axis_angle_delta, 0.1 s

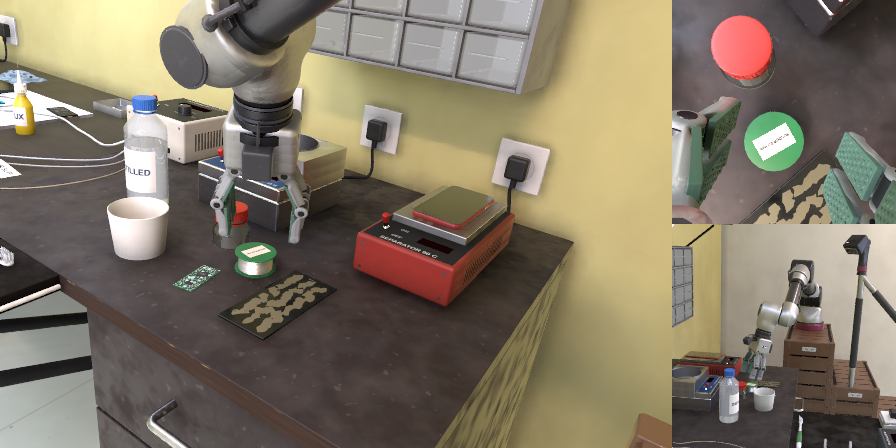R 472 692 73, 23 15 -96, 55 -84 0, 74. Camera -6 292 355, 78 47 -41, 56 -82 11

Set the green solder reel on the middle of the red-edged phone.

position: -0.3 0.3 -2.1; rotation: 0.39 -0.49 0.78 1.5
